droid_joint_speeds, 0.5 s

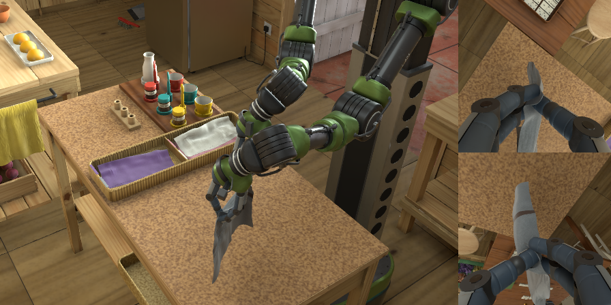R joints -44 39 74 -38 -100 -83, 604 188 313, 22 26 -94, -54 83 10, 0, tips 0 -3 142, 12 2 144, -12 4 145. L joints 12 41 69 42 -86 115, 750 279 312, 15 -6 -99, 52 -84 13, 0, tips 0 4 146, 12 -2 147, -12 -5 148. Torso joints 756. Base. Camera 1273 999 1183, -47 -63 -61, -82 57 3

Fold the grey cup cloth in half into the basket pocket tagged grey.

[0.04, 0.08, -0.13, 0.02, -0.11, -0.15, 1.00, 0.000, 0.000, 0.000, 0.000, 0.000, 0.000, 0.000, 0.000, 0.000, -0.05, 0.00, -0.01, -0.04, 0.04, 0.02, 1.00, 0.000, 0.000, 0.000, 0.000, 0.000, 0.000, 0.000, 0.000, 0.000, 0.000, 0.000, 0.000, 0.000]
